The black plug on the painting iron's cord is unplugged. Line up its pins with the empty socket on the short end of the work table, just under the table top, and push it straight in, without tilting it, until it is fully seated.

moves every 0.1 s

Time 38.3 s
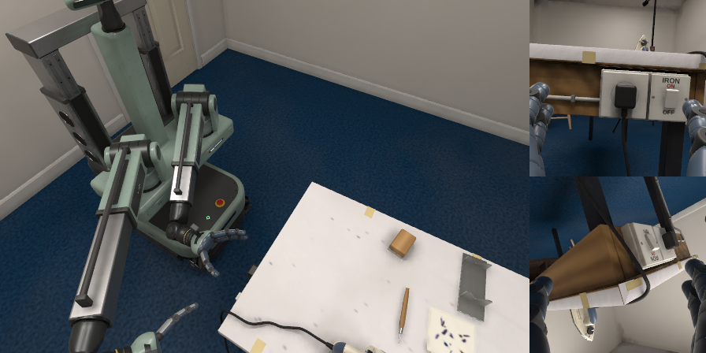C551 R455704285583543535474476593126t500425646i512574647m488574647e403681288 L471718349581467452448498414126t500575645i512426646m488426647e422730400

hold
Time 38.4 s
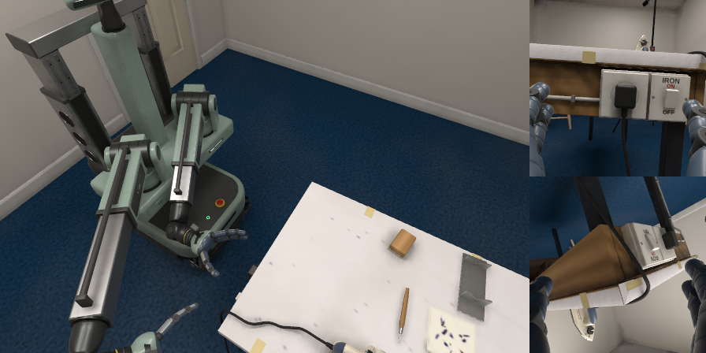C551 R455703285583543535474476593126t500425646i512574647m488574647e403681288 L471718349581467452448498414126t500575645i512426646m488426647e422730400

done
